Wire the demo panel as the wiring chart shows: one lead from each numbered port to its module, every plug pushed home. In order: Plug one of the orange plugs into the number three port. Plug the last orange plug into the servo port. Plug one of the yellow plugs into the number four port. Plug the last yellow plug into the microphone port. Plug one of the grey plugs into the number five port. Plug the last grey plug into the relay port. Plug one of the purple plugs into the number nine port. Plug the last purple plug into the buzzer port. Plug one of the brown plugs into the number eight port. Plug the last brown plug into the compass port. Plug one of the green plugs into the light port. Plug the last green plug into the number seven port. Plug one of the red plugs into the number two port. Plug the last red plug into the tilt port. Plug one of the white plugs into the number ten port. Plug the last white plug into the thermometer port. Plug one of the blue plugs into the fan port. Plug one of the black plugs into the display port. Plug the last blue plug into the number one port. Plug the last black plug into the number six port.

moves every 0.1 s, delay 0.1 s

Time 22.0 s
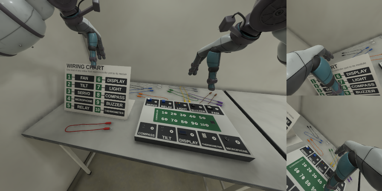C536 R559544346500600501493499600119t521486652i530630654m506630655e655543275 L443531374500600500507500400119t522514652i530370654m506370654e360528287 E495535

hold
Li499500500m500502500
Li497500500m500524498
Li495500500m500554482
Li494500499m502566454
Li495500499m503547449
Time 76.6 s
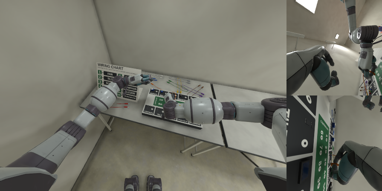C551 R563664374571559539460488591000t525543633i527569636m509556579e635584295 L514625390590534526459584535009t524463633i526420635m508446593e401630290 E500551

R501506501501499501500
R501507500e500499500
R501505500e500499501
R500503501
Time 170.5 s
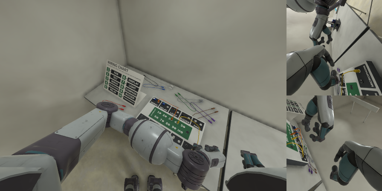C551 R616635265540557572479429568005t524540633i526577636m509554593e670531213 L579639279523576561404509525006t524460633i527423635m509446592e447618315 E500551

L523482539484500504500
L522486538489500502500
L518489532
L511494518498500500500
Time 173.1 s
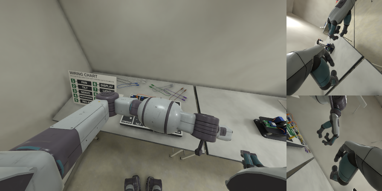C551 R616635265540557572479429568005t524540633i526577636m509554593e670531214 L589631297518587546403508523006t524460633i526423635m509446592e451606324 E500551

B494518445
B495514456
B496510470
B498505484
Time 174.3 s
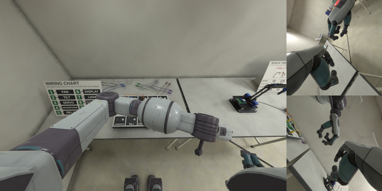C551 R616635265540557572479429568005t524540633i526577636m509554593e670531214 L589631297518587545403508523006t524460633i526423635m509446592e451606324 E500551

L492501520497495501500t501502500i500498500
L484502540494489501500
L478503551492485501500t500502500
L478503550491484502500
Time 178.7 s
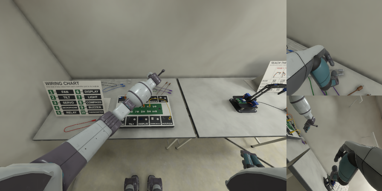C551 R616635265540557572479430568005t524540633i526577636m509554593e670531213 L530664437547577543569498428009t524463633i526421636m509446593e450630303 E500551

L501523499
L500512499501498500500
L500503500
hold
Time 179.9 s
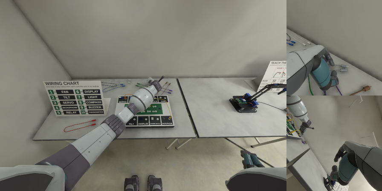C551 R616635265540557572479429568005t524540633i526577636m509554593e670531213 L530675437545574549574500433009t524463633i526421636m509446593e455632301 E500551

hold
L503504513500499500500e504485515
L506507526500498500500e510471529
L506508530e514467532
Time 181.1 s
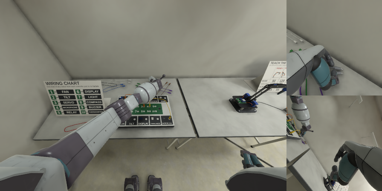C551 R616635266540557572479429568005t524540633i526577636m509554593e670531214 L535682451544574551576500435007t525461632i526421636m509446593e464615316 E500551

L502509503t498504503e509493504
L500510502e506495503
Lt497506504e504496503
Lt496507505
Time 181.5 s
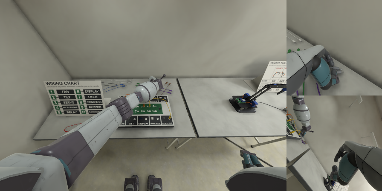C551 R616635266540557572479429568005t524540633i526577636m509554593e670532214 L536683452544574551576500435006t527460631i526421636m509446593e467611319 E500551

Lt495507505
Lt495508506e503497502
Lt494508506
Lt494509506
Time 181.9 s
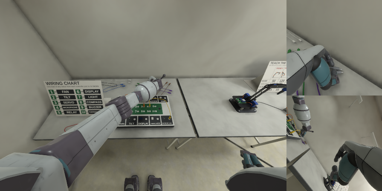C551 R616635266540557572479429568005t524540633i526577636m509554593e670532214 L536683452544574551576500435007t526460631i526421636m509446593e466610320 E500551

Lt493509506
hold
Lt493509506
Lt493510506
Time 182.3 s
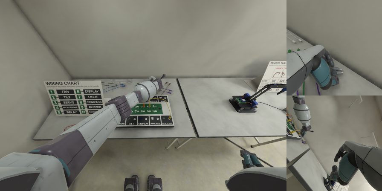C551 R616635266540557572479429568005t524540633i526577636m509554593e670531214 L536682452544574551576499435007t525461632i526421636m509446593e466610320 E500551

hold
L501507501t492511506
L502498501e496496504
L502489501e489492508
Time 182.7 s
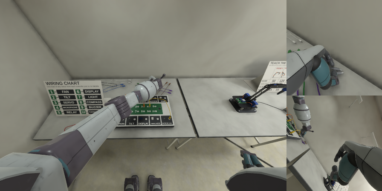C551 R616635266540557572479429568005t524540633i526577636m509554593e670531214 L535682452544574551576499435009t524463633i526421636m509446593e465610320 E500551

L502481502e486487511
L500478501t504495498e486487510
L500487499t506492496e492492506
Lt505493496
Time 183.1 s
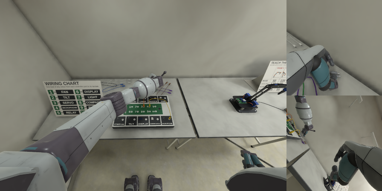C551 R616635265540557572479429568005t524540633i526577636m509554593e670531213 L536674451544574551576500435014t520468637i526421636m509446593e459606323 E500551

hold
hold
Lt501499499
hold
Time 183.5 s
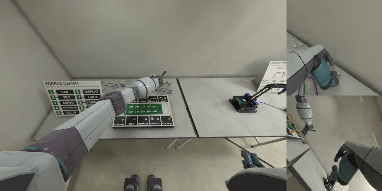C551 R616635265540557572479429568005t524540633i526577636m509554593e670531213 L536674451544574551576500435010t524463634i526421636m509446593e458605323 E500551

L499503499
hold
L500503499
hold
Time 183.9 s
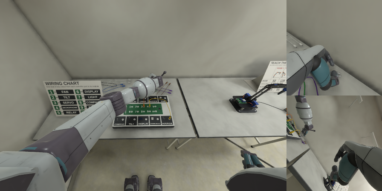C551 R616635265540557572479429568005t524540633i526577636m509554593e670531213 L535675451544574551576500435009t524463633i526421636m509446593e459606323 E500551

L500502499
hold
L500490500
L500471500
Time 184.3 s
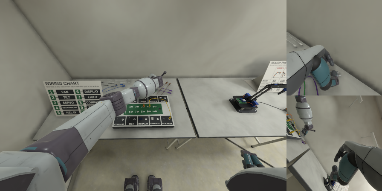C551 R616635265540557572479429568005t524540633i526577636m509554593e670531213 L536675451544574551576500435009t524463633i526421636m509446593e458606323 E500551

L500456501e480488509
L500452500e480485510
L500451500e483485510
L501451500e485485509
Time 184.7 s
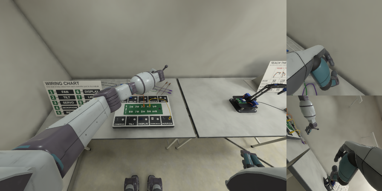C551 R616635265540557572479429568005t524540633i526577636m509554593e670531213 L536657451544574551576500435009t524463633i526421636m509446593e452602326 E500551

L501454500e488485509
L501461500e491486508
L500474500
L500488500
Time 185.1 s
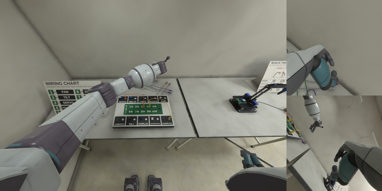C551 R616635265540557572479429568005t524540633i526577636m509554593e670531213 L536639451544574551576500435009t524463633i526421636m509446593e446596330 E500551

hold
hold
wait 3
L500499501
hold
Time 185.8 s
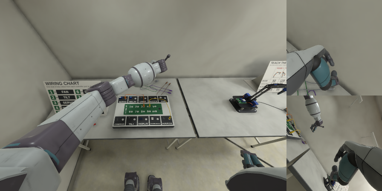C551 R616635265540557572479429568005t524540633i526577636m509554593e670531213 L535638451544574551576500435009t524463633i526421636m509446593e445595330 E500551

hold
hold
B500499499
B501495491
B501488478
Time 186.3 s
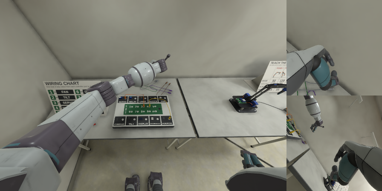C551 R616635265540557572479429568005t524540633i526577636m509554593e670531214 L536637451544574551576500435009t524463633i526421636m509446593e445595330 E500551

B502480463
B502473451
B503468443
L503500499 B503466440
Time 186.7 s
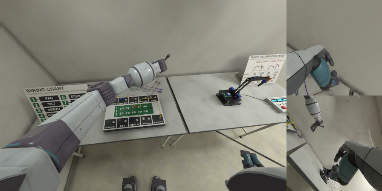C551 R616635265540557572479430568005t524540633i526577636m509554593e669531217 L536637451544574551576500435009t524463633i526421636m509446593e442595329 E500551

B503468443
B502472450
B501479461
B501487474
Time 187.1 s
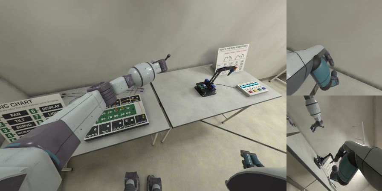C551 R616635265539557572479429568005t524540633i526577636m509554593e668531216 L535638451543574551576500435009t524463633i526421636m509446593e442595329 E500551

B501495489
hold
hold
hold
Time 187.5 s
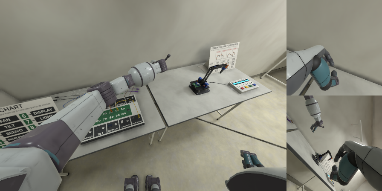C551 R616635265540557572479429568005t524540633i526577636m509554593e670531213 L535637451543574551576500435009t524463633i526421636m509446593e446595331 E500551

hold
hold
hold
hold
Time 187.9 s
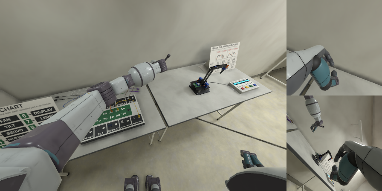C551 R616635265540557572479429568005t524540633i526577636m509554593e669531214 L536637451544574551576500435009t524463633i526421636m509446593e445595331 E500551

hold
hold
L497501500500501500500t500501500i500501500
L482505499498506502500t500497500i500504500
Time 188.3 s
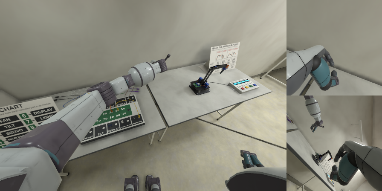C551 R616635265540557572479429568005t524540633i526577636m509554593e670531213 L536637451544574551576500435009t524463633i526421636m509446593e446595330 E500551

L464510498495512504500t500496500i500505500
L453512499494516506500t500496500i500505500e448496498
L455511499494517506500t500497500i501505500e450491498
L460509499495518506500t500497500i501505500e456489498
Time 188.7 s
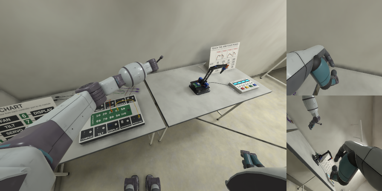C551 R616635265540557572479429568005t524540633i526577636m509554593e670531213 L522642450546580539564501423003t524459633i527426636m509446593e432595330 E500551

L465509499495518507500t500497500i501505500e462489498
L467508499495518507500t500496500i500505500e468487498
L468509499495518508500t500496500i500505500e472486499
L468507500496518508500t500496500e475485499
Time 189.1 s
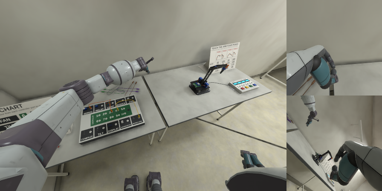C551 R616635265540557572479429568005t524540633i526577636m509554593e669531213 L508646449545587522543501410000t524455633i527433636m509446593e416591329 E500551

L469508500496518508500t500496500e479486500
L471508499497518508500t500496500e481486500
L472506500498518508500t500500499
L472508499498518508500t500499498i500503498m500500499
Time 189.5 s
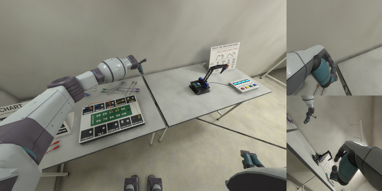C551 R616635265540557572479429568005t524540633i526577636m509554593e670531213 L496649448538592508519501402000t524452634i528434636m509446593e408585329 E500551

L471507500499518508500m500500496
L472506499499518508500t501496499i501504498
L472508499500517509500t500498500i500502499m500500496
L473508499500517509500m500500497
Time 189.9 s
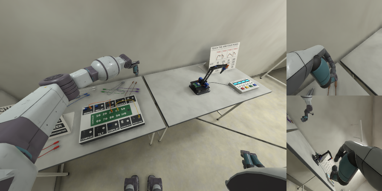C551 R616635265540557572479429568005t524540633i526577636m509554593e670531213 L484653448527596499494500400000t524452633i528436635m509446589e403581328 E500551

L473508499501517508500m500500497e493493499
L472507499502518508500
L470507499502518508500
L470510498502517508500t500499499i500501499
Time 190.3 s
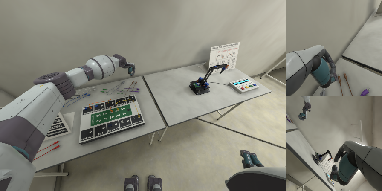C551 R616635266540557572479429568005t524540633i526577636m509554593e670531213 L472656448514599496469501405000t524452633i528436635m509446586e399579328 E500551

L469510498503517508500
L467509498504517508500
L465511497504518508500
L460513497505518507500e488504493
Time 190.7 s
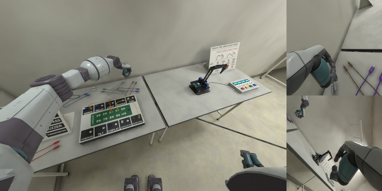C551 R616635265540557572479429568005t524540633i526577636m509554593e670531213 L458660447502600499447500415000t524452633i528435635m509446586e396580326 E500551

L458515497505516506500
L462517498504511505500
L471517498502507503500
L484512499
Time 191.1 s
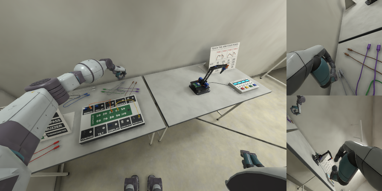C551 R616635265540557572479429568005t524540633i526577636m509554593e670531213 L442666446494600506432501427000t524452633i528435635m509446586e392582323 E500551

L492506500
hold
hold
hold
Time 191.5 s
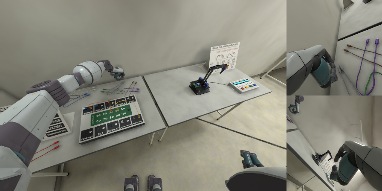C551 R616635265540557572479429568005t524540633i526577636m509554593e670531213 L439669446494600506430500428000t524452633i528435635m509446586e391584322 E500551

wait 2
L496509502500499500500
L492518504500497500500
L493524503499496500500
L496521502500496501500
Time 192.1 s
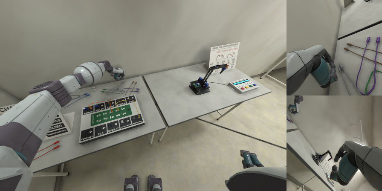C551 R616635266540557572479429568005t524540633i526577636m509554593e670531214 L438672447494600506432500427000t524452633i528435635m509446586e394586322 E500551

L499517500501497501500
L500514500
L502510502500499500500
L505507505
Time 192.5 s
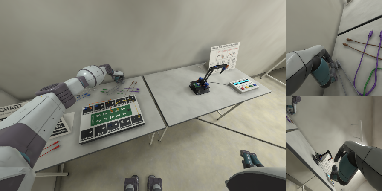C551 R616635265540557572479429568005t524540633i526577636m509554593e670531213 L437680447493600506435500424000t524452633i528435635m509446586e397590322 E500551

L506505507
L507504508i500502499
L506504508i500501500
L507505508
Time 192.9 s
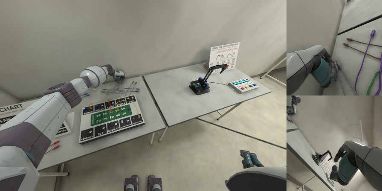C551 R616635266540557572479429568005t524540633i526577636m509554593e670531214 L439682450494600505435500424000t524452633i528436634m509446585e403591324 E500551

L506505508i500499501
L507505508i500499501
L506505507
L506505505t501499500
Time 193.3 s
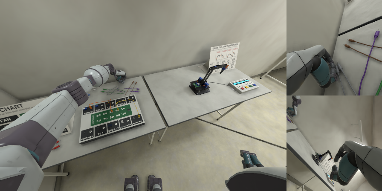C551 R616635266540557572479429568005t524540633i526577636m509554593e670531214 L441682453494600505435500424000t524453633i529437633m509446585e411590328 E500551

L506505502i500498502
L506505498t501497499i500500501
L506505495t502493498i501504499m500500499
L506501495t501490495i501509495m500499497
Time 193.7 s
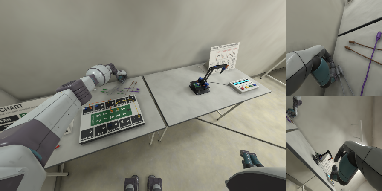C551 R616635265540557572479430568005t524540633i526577636m509554593e670531214 L444683454494600505435500424000t524453632i529435635m509446585e414591328 E500551

L507497495t501491496m500500496e487497497
L507498493m500500496e488496498
L503488497t502491496m500499497
L500476501m500499498
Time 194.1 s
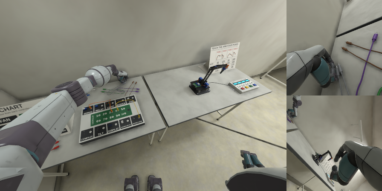C551 R616635265540557572479429568005t524540633i526577636m509554593e670531213 L446683451493600505435500424000t524451632i528437634m509445581e408590327 E500551

L497471503m500499498
L498475501t501495498i501504498m500499497
L498483501t500500499i500499500m500499497
L499491501t500501500m500500501
